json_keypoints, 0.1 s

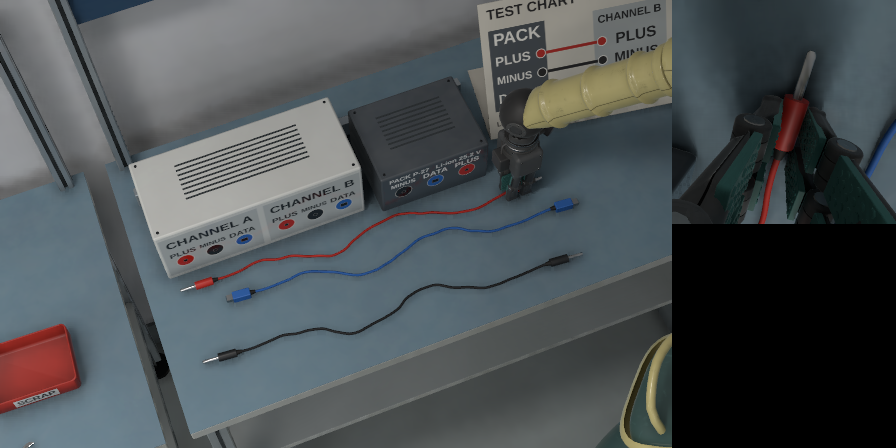R 670 -354 22, 0 0 -100, -94 34 0, 15. Camera -40 609 1850, 42 -31 -85, -68 -73 -7
{"arm": {"points": [670.6, -354.5, 141.5, 686.5, -360.2, 21.5, 654.1, -348.3, 21.6]}}

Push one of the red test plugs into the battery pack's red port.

{"arm": {"points": [670.8, -355.0, 149.2, 679.9, -358.0, 29.1, 661.0, -351.5, 29.2]}}
